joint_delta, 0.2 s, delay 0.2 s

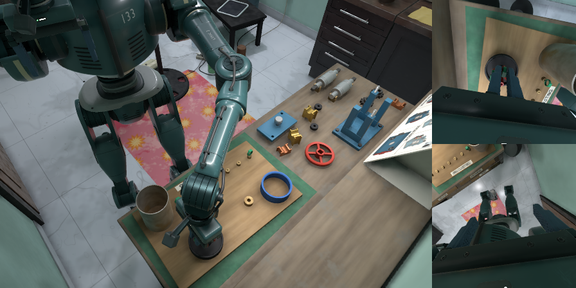R joints 136 37 -82 119 -40 101 -91, 245 -109 420, 0 0 -100, 0 -100 0, 110. L joints 86 5 -96 48 95 -78 -36, 596 28 102, 2 -10 -99, -98 -21 0, 12. Torso joints 436. Base. Camera 842 -41 808, -54 26 -80, 43 90 1

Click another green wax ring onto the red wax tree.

L513517506537500489520510 B500500500
